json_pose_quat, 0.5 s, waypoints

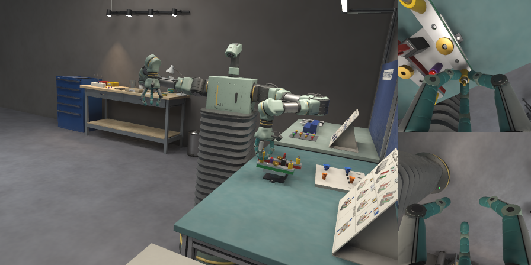R 283 -421 270, 0 0 -100, 1 -100 0, 63, tips 0 -39 147, 34 20 147, -34 20 147. L 448 286 106, 1 0 -100, 99 -10 1, 14, tips 0 15 145, 14 -7 145, -12 -7 145. Base. Camera 1818 453 513, -92 -33 -23, -36 93 7
{"right": {"position": [0.283, -0.421, 0.270], "rotation": [0.001, -1.000, -0.005, 0.001], "gripper": 0.063, "thumb": [0.000, -0.039, 0.147], "index": [0.034, 0.020, 0.147], "middle": [-0.034, 0.020, 0.147]}, "left": {"position": [0.448, 0.286, 0.106], "rotation": [0.003, 0.743, 0.669, 0.003], "gripper": 0.014, "thumb": [0.000, 0.015, 0.145], "index": [0.014, -0.007, 0.145], "middle": [-0.012, -0.007, 0.145]}, "base": [0.000, 0.000, 0.000]}

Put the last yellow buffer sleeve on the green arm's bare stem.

{"right": {"gripper": 0.062, "thumb": [0.000, -0.040, 0.147], "middle": [-0.034, 0.019, 0.147]}, "left": {"position": [0.448, 0.285, 0.104], "gripper": 0.000, "thumb": [0.001, 0.009, 0.142], "index": [0.004, -0.002, 0.140], "middle": [-0.005, -0.004, 0.141]}}
